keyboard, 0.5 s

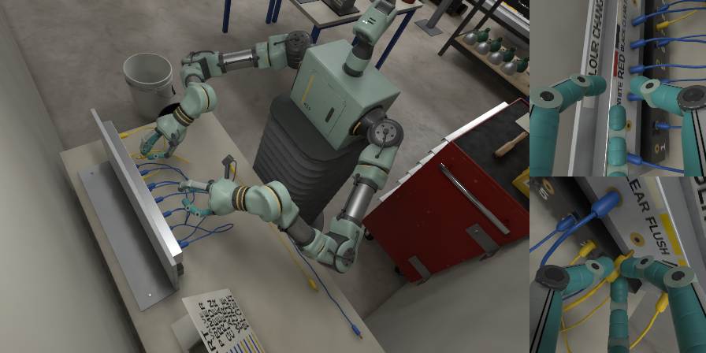R -199 819 575, -61 69 -40, -76 -37 53, 10, tips 0 -13 146, 10 6 145, -12 9 147. L -55 723 395, -82 50 27, 47 32 83, 27, tips 0 22 146, 19 -10 147, -18 -11 147. Base. Camera 1018, 17 83 54, 98 -20 0

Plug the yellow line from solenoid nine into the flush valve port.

R> a4 f2 s5 i2 l3 x10
